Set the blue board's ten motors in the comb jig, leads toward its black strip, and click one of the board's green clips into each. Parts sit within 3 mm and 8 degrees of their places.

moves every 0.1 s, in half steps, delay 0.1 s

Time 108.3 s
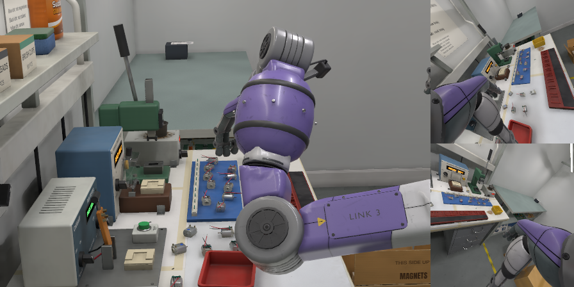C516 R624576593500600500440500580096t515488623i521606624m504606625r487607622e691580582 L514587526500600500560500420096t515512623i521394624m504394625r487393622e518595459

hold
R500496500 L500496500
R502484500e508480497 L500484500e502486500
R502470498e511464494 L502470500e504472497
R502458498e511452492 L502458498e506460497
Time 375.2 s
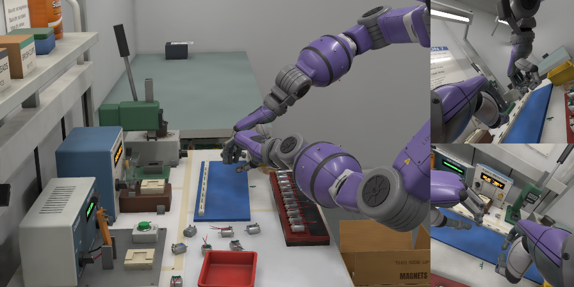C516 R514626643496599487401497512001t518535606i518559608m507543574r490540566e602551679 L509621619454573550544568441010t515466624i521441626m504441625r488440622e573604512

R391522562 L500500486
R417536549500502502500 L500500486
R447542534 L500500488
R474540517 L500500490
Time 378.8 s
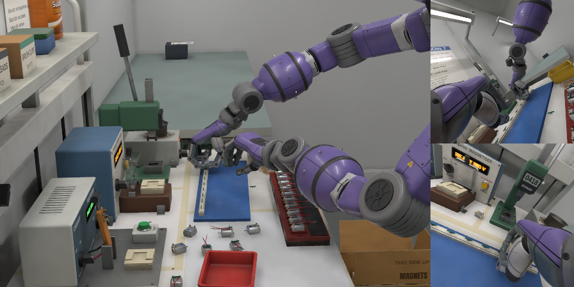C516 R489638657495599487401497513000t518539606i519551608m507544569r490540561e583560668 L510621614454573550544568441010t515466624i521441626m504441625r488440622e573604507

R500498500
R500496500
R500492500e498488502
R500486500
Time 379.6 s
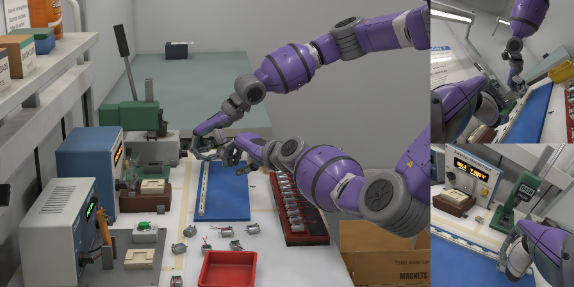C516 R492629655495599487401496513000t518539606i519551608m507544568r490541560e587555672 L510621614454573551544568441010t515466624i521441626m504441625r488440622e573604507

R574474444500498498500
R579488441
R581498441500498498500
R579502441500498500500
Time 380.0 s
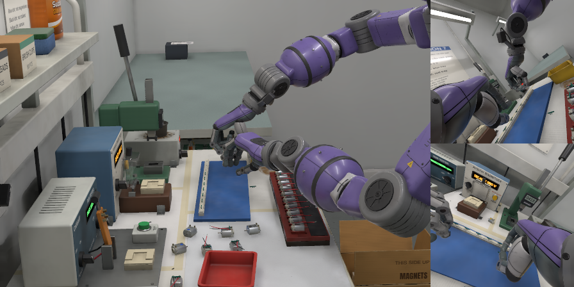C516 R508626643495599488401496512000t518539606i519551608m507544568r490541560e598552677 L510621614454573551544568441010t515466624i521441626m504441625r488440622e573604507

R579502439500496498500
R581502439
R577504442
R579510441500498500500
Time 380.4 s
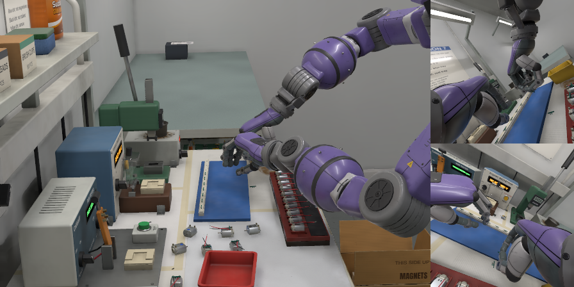C516 R522626633495599488401497510000t518539606i519551608m507544568r490541560e604552679 L510621614454573551544568441010t515466624i521441626m504441625r488440622e573604507

R568516449
R548520463
R527522479500498498500
R511522492e494502499
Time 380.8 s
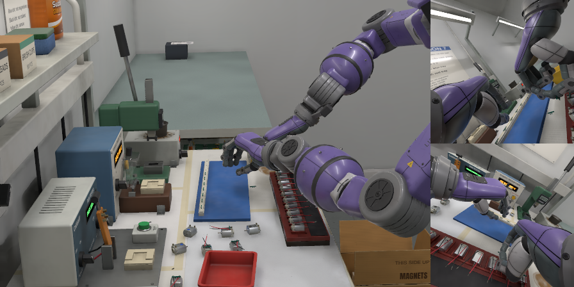C516 R535630623495599488401496509000t518539606i519551608m507544568r490541560e608554680 L510621614454573550544568441010t515466624i521441626m504441625r488440622e573604507

R502520500
R498514500
R500510500
hold
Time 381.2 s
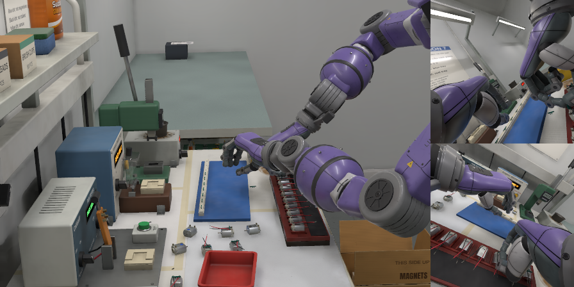C516 R535633623496599488400497509000t518539606i519551608m507544568r490541560e607554679 L510621614454573550544568441010t515466624i521441626m504441625r488440622e573604507

hold
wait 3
R500500500500506500500
R500502500500510500500
R502504500500508500500
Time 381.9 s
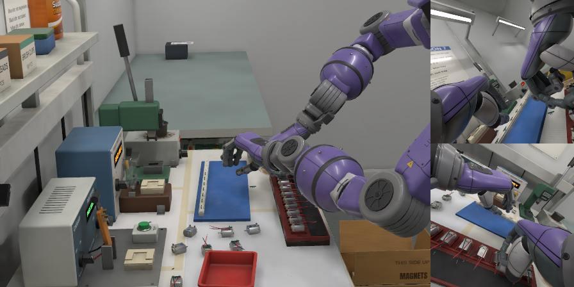C516 R535633623496599488401497513000t518539606i519551608m507544568r490541560e606555679 L510621614454573550544568441010t515466624i521441626m504441625r488440622e573604507

R500504500
hold
R500502500
hold
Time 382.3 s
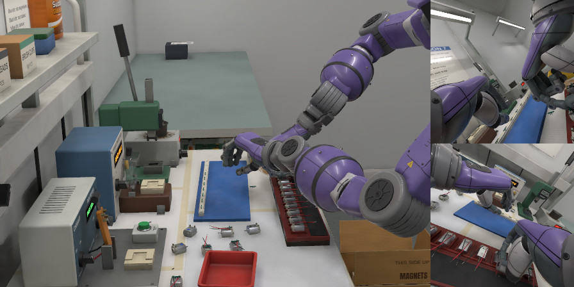C516 R535633623495599488401497514000t518539606i519551608m507544568r490541560e606555679 L510621614454573550544568441010t515466624i521441626m504441625r488440622e573604507

hold
hold
R500502498
hold
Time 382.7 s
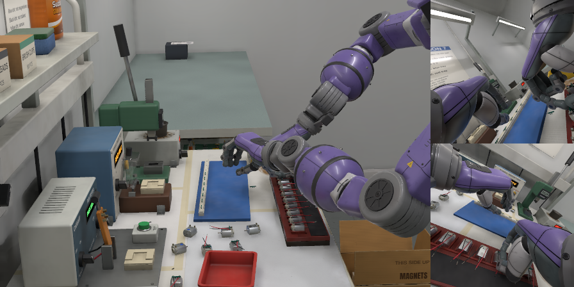C516 R535633623495599488401497514000t518539606i519551608m507544568r490541560e606555679 L510621614454573550544568441010t515466624i521441626m504441625r488440622e573604507

R500502498
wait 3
R500502500
hold
R500502500
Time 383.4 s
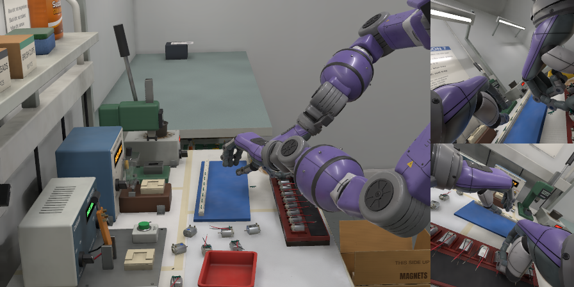C516 R535634623495599488401497514000t518539606i519551608m507544568r490541560e606555679 L510621614454573550544568441010t515466624i521441626m504441625r488440622e573604507

hold
hold
Rt500501500i500498499
Rt500500501i500499500
Rt500499500i500501500
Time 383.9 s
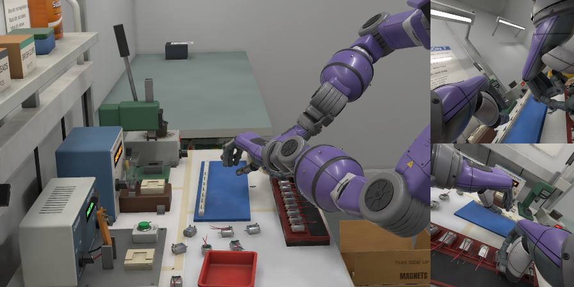C516 R535634623495599488401497514000t518539606i519551608m507544568r490541560e606555679 L510621614454573550544568441010t515466624i521441626m504441625r488440622e573604507

Rt500498500i500502500
Rt500497500i500503500
Rt500496500i499504500
Rt500494500i499505500
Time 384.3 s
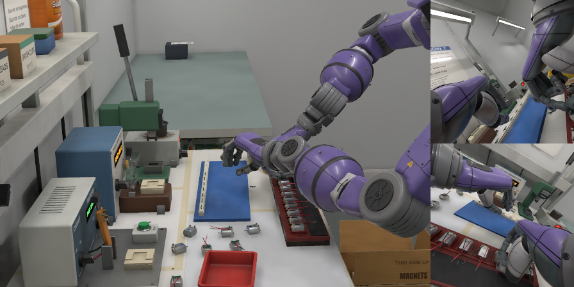C516 R535634623495599488401497514000t518538606i519554608m507544568r490541560e606556679 L510621614454573550544568441010t515466624i521441626m504441625r488440622e573604507

Rt500495501
Rt500496501i500501500
hold
R500498500
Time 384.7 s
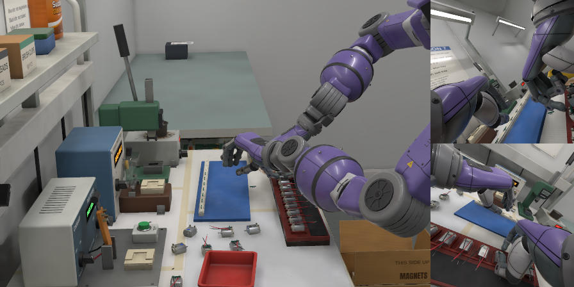C516 R535634623495599488401497514002t518534605i518558608m507544568r490541560e606556679 L510621614454573550544568441010t515466624i521441626m504441625r488440622e573604507

R500494500
R498492500t500499501
R496492499t500502500i500502500m500500502r500499502
R490496500500498500500t500503500m500500504r500499504
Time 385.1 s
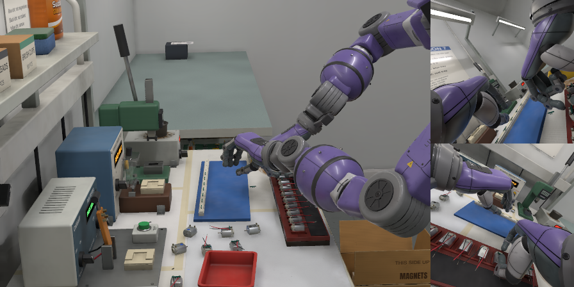C516 R535633623495599488401497514004t518532607i519557608m507543568r490541560e606555679 L510621614454573550544568441010t515466624i521441626m504441625r488440622e573604507

R484498499498496500500t500503500m500500505r500499505
R484502501498496500500
R492508501500498500500m499500502
R498510500r500500501
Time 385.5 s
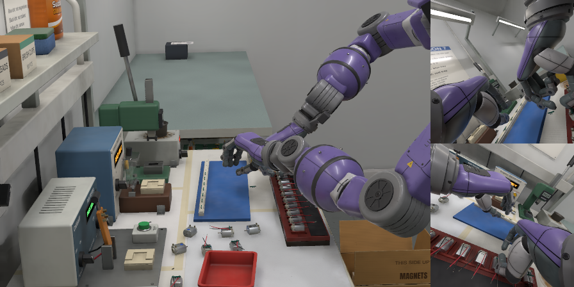C516 R532633623496599487401497512002t518535607i519559608m507543573r490540565e605555679 L510621614454573550544568441010t515466624i521441626m504441625r488440622e573604507

R502510500m500500501
hold
R500504500
hold
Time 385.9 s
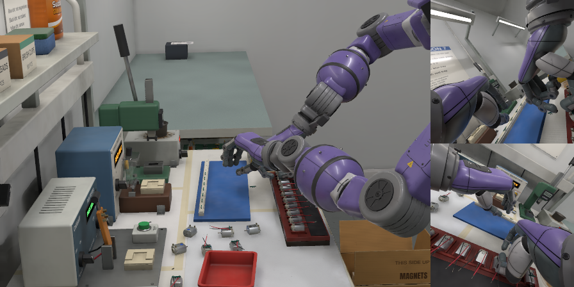C516 R533634623495599487401497512000t518536606i519559608m506543574r490540566e604556678 L510621614454573550544568441010t515466624i521441626m504441625r488440622e573604507

Rt500499501
hold
R500502500
R500498500 L499500496
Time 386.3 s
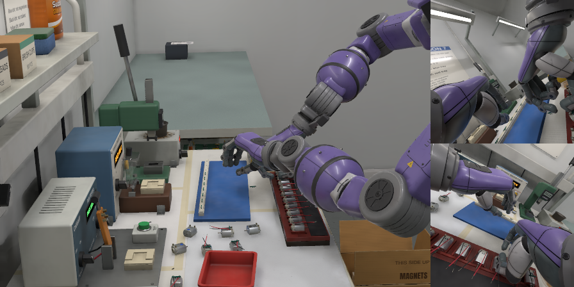C516 R532634623496599487401497512000t517536606i519559608m506543574r490540566e604556678 L510621614454573550544568441010t515466624i521441626m504441625r488440622e573604507

R500492502 L499500494
R500484502t500499501 L500500490
R491474506 L500500488
R476470512 L500500486
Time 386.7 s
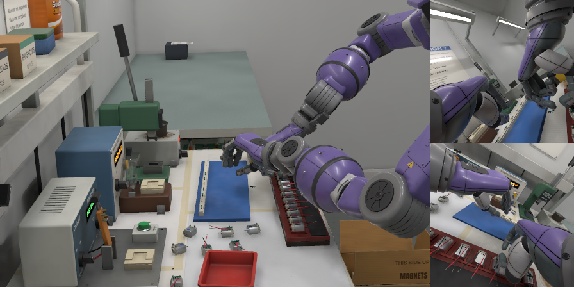C516 R533632623496599488401497512001t518535607i519559608m506543574r490540566e605555679 L509621613454573550544568441010t515466624i521441626m504441625r488440622e573604506

R446472530 L500502486
R415478549 L500502486
R393486561500502500500e453492488 L500500486
R387492564 L500500486
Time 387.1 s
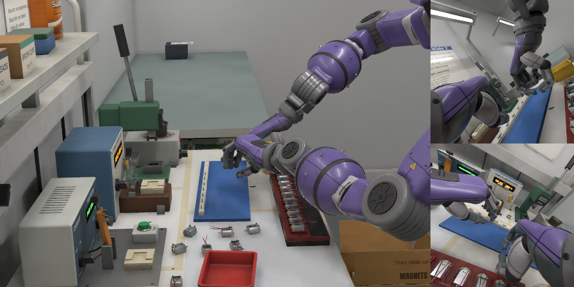C516 R520627630496599487401497512002t517535607i519559608m506543574r490540566e600553678 L510621610454573550544568441010t515466624i521441626m504441625r488440622e573604503

R384502567 L500500486
R388516566 L502500487
R402530558500502502500 L500500488
R432542540 L500502486
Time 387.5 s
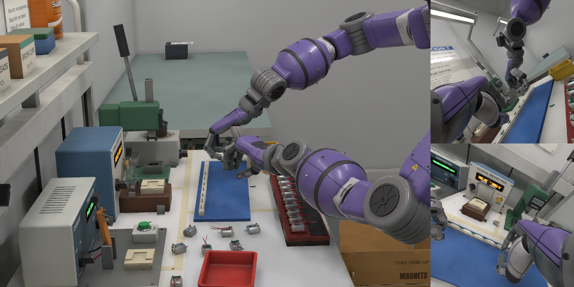C516 R499627642496599487401498512002t517535607i519559608m506543574r490540566e590554673 L510621607454573551544568441010t515466624i521441626m504441625r488440622e574604501

R462544525 L500500488
R488536510 L501498492
R498524502
L500500498
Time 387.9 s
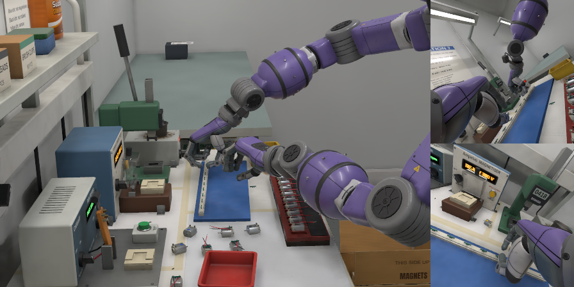C516 R489636648495599487401497513002t517535607i519559608m506543574r490540566e582559668 L510621605454573550544568441010t515466624i521441626m504441625r488440622e574604498

R500504500
hold
hold
hold
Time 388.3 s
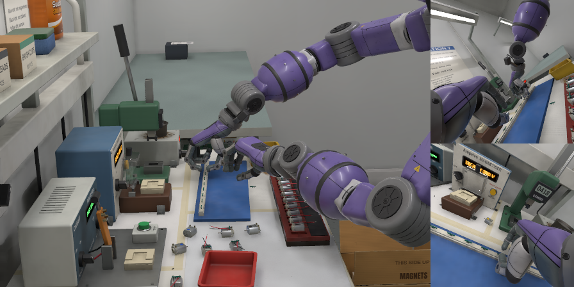C516 R489636648495599487401497513002t517535607i519559608m506543574r490540566e582559668 L510621605454573550544568441010t515466624i521441626m504441625r488440622e574604498

hold
hold
L502500500
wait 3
R500504500
R500510500
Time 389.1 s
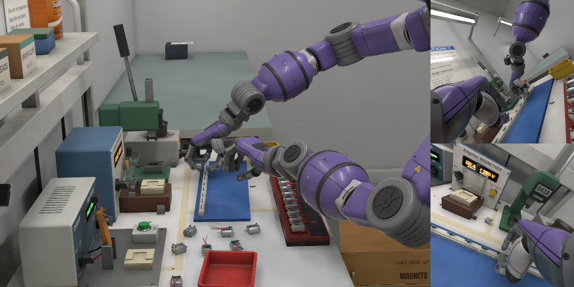C516 R489636648495599487401497513002t517535607i519559608m506543574r490540566e582559668 L510621605454573550544568441010t515466624i521441626m504441625r488440622e574604498

R500512500
R500508500
hold
hold
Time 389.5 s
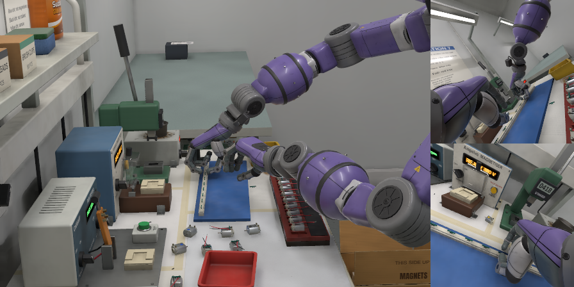C516 R489638648495599487401497513002t517535607i519559608m506543574r490540566e581560667 L510621605454573550544568441010t515466624i521441626m504441625r488440622e574604498

hold
Rt500505499i500495500
hold
Rt500504500i500495500
Ri501495500
Rt500502500
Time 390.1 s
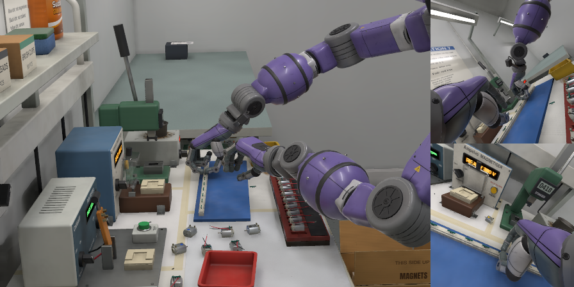C516 R489638648495599487401497513000t518539606i519554608m507543574r490540566e581560667 L510621605454573550544568441010t515466624i521441626m504441625r488440622e574604498

Rt500503500
Rt500501498i500498498r500500499
Rt500502498m500500497r500500497
Rt500503498i500496498
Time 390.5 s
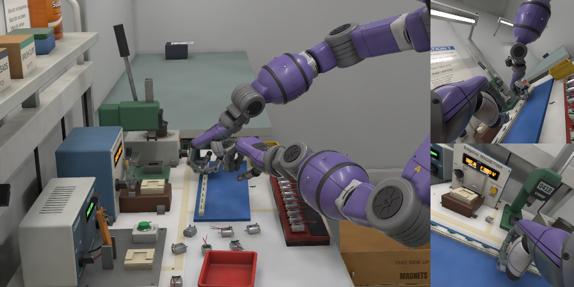C516 R489638648495599487401497513000t517540607i519552608m507543574r490540566e581560667 L510621605454573550544568441010t515466624i521441626m504441625r488440622e574604498

Rm500500497r500500497
Ri501497499m500500497r500501498
Rt501503499r500501498
Rm500500498
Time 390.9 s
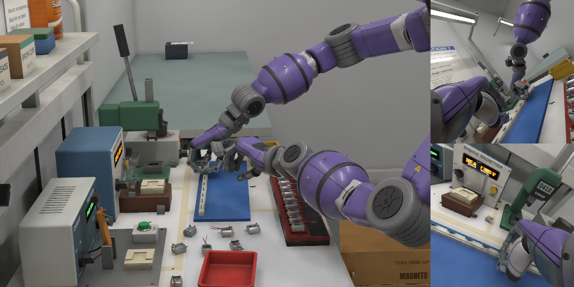C516 R489638648495599487401497513000t517539606i519552608m507543570r490540562e581560667 L510621605454573550544568441010t515466624i521441626m504441625r488440622e574604498

R500500500
R500498500
R500492500
R500484500
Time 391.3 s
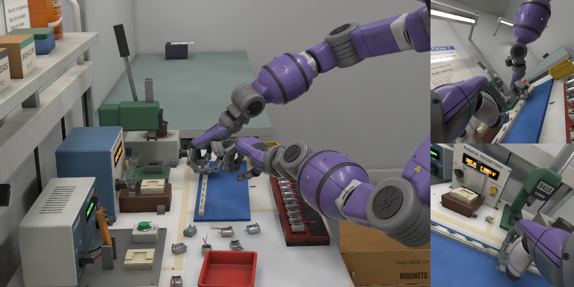C516 R489638648495599487401497513000t518540607i520552608m507543568r490541561e582560667 L510621605454573550544568441010t515466624i521441626m504441625r488440622e574604498

R505470495
R516454487e515470518
R536448471e531470525
R559454455e544476529 L500500500
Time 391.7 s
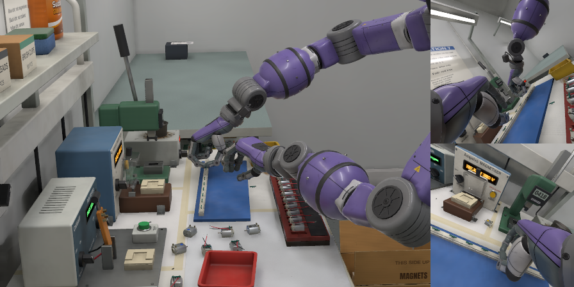C516 R490632647495599488401497513000t518540607i520552608m507543568r490541561e583557669 L510621605454573550544568441010t515466624i521441626m504441625r488440622e574604498

R574474444500498500500
R577488440
R579498439500498498500
R577502440
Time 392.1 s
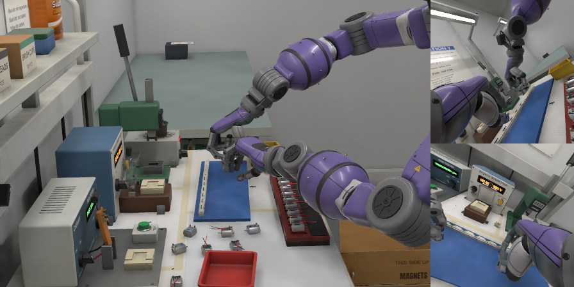C516 R506626635494599488401496512000t518540607i520552608m507543568r490541561e594554676 L510621605454573550544568441010t515466624i521441626m504441625r488440622e574604498

R579502439500498498500i500497498r500500499
R579502439
R579500439m500501499
R579500439498498498500
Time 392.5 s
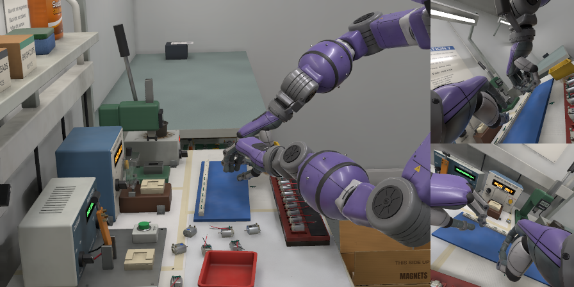C516 R522626622495599488401496512000t518540607i519552608m507543568r490541560e600555677 L510621605454573551544568441010t515466624i521441626m504441625r488440622e574604498

R579504439e506506501
R579512439500498500500
R568516447
R548520463
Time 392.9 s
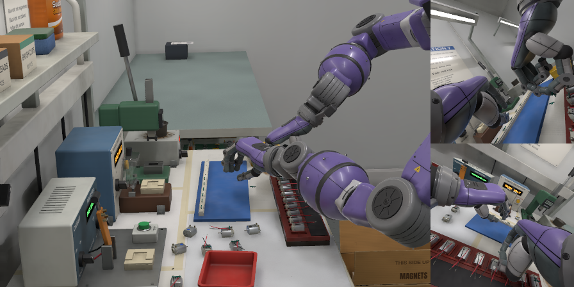C516 R539627610495599488401496511000t518540607i519552608m507544567r490541560e601558677 L510621605454573551544568441010t515466624i521441626m504441625r488440622e574604498

R527524479500498498500
R511524492
R504520497
R500514500
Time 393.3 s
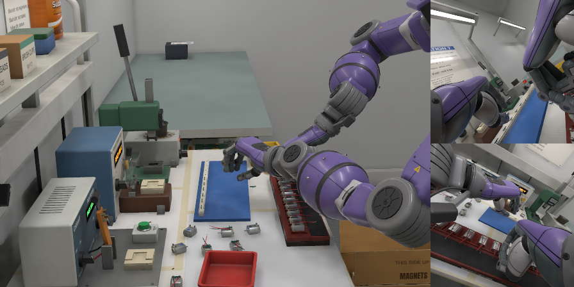C516 R544631607495599488401497510000t518540607i519552608m507544567r490541560e600560676 L510621605454573550544568441010t515466624i521441626m504441625r488440622e574604498

R500508500
R500504500
hold
hold
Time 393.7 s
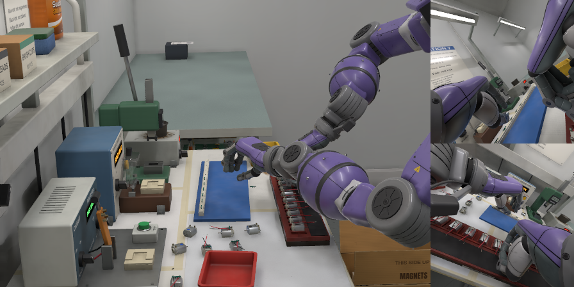C516 R544633606496599487401497510000t518540607i519552608m507544567r490541560e600561676 L510621605454573550544568441010t515466624i521441626m504441625r488440622e574604498

R501500504
R499500508
R500500510
R500500512
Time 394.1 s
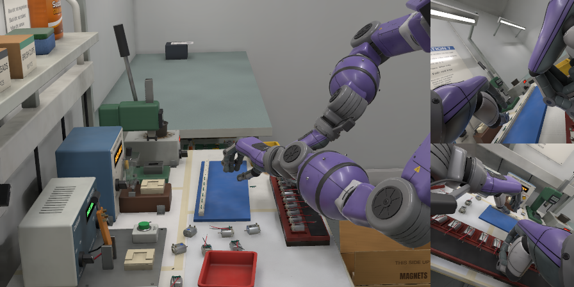C516 R544633608496599487401497510000t518540607i519552608m507544567r490541560e601561676 L510621605454573550544568441010t515466624i521441626m504441625r488440622e574604498

R500500514
R499500516
R498500514
R500500512
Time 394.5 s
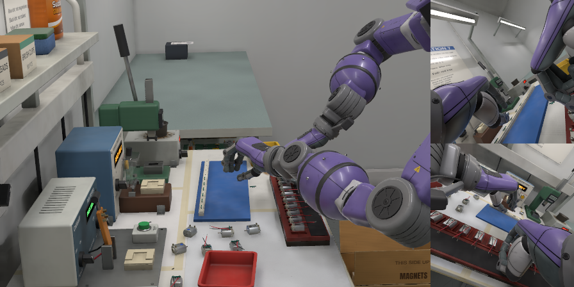C516 R544633610496599487401497510000t518540607i519552608m507544567r490541560e603559677 L510621605454573550544568441010t515466624i521441626m504441625r488440622e574604498

R500500510
R500500510
hold
hold
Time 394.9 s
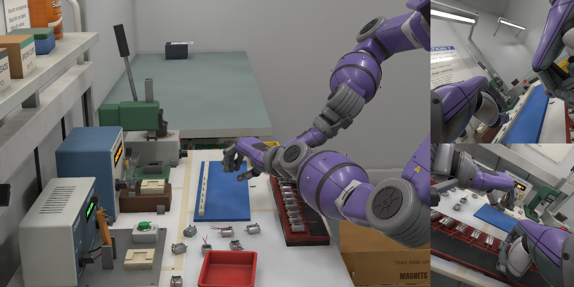C516 R544633613496599488401497510000t518540607i519552608m507544567r490541560e604558678 L510621605454573550544568441010t515466624i521441626m504441625r488440622e574604498

hold
R502496498
R500492498
R494488499
R486490500
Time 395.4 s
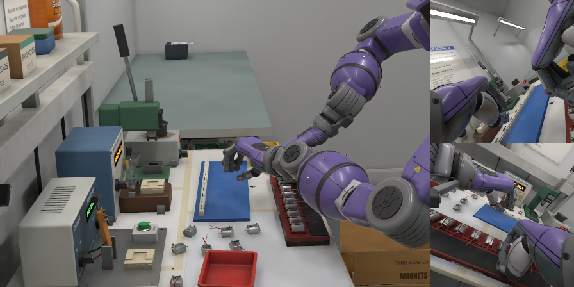C516 R543632612496599487401497510000t518540607i519552608m507544567r490541560e604558678 L510621605454573550544568441010t515466624i521441626m504441625r488440622e574604498

R476494504500504500500
R467498508500508500500
R468502506500508500500
R474504504500506500500e481500493
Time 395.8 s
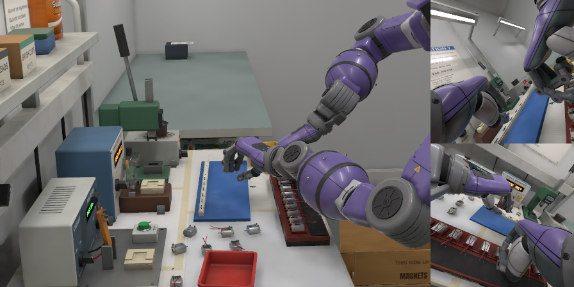C516 R539631613495599487401497513000t518540607i519552608m507544567r490541560e602558678 L510621605454573550544568441010t515466624i521441626m504441625r488440622e574604498

R486506502
R494506503
R500508502
R500506500
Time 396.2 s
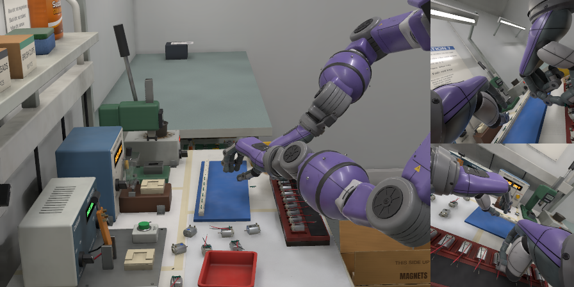C516 R536632614495599488401497515000t518540607i519552608m507544567r490541560e600558677 L510621605454573550544568441010t515466624i521441626m504441625r488440622e574604498

hold
hold
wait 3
R502502500500496500500
R502502500500494500500
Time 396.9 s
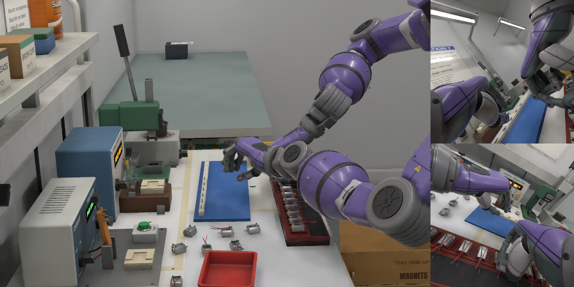C516 R536633614495599488401497515000t518540607i519552608m507544567r490541560e600559676 L510621605454573550544568441010t515466624i521441626m504441625r488440622e574604498

R500504500500494500500
R500504500
hold
hold
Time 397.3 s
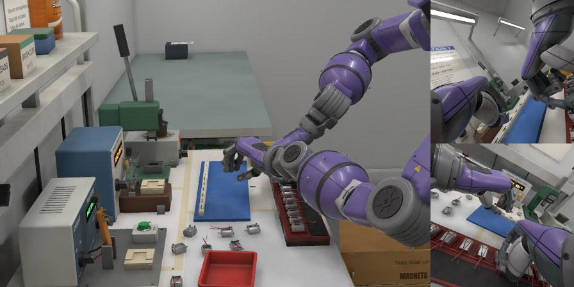C516 R536633614495599488401497512000t518540607i519552608m507544567r490541560e600559677 L510621605454573550544568441010t515466624i521441626m504441625r488440622e574604498

hold
hold
hold
R500500498
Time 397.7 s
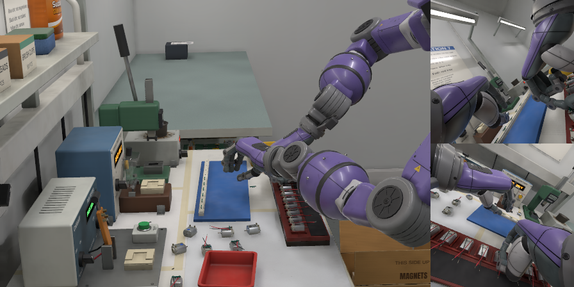C516 R536633613495599487401497512000t518540607i519552608m507544567r490541560e600559677 L510621605454573550544568441010t515466624i521441626m504441625r488440622e574604498

hold
hold
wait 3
R500502500
hold
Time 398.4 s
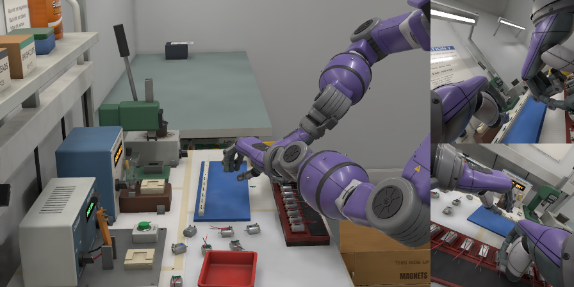C516 R536633613495599487401497512000t518540607i519552608m507544567r490541560e600559677 L510621605454573550544568441010t515466624i521441626m504441625r488440622e574604498

R500502500
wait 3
R500502500
hold
hold
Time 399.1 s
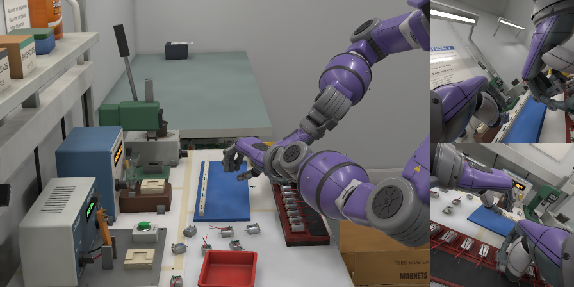C516 R536634613495599487401497512000t518540607i519552608m507544567r490541560e600559676 L510621605454573550544568441010t515466624i521441626m504441625r488440622e574604498

Rt500502499i500498499m500500501
Rt500501500i500499500m500500501
Rt500499500i500501500m500500499
Rt500498500m500500499
Rt500497500i500503500
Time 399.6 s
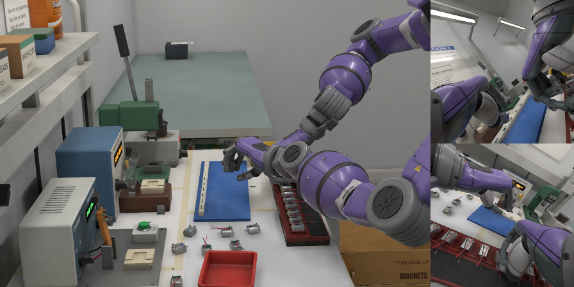C516 R536634613495599487401497512000t518540607i519552608m507544568r490541560e600559676 L510621605454573550544568441010t515466624i521441626m504441625r488440622e574604498

Rt500497500
Rt500496500i499506501
Rt500498500
Ri499505501
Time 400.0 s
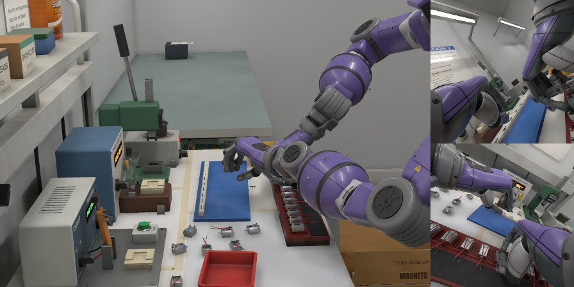C516 R536634613495599487401497512000t518536607i519555608m507544567r490541560e600559676 L510621605454573550544568441010t515466624i521441626m504441625r488440622e574604498

hold
R500500500
R500496500
R498490500i500501500m500500503r500500502
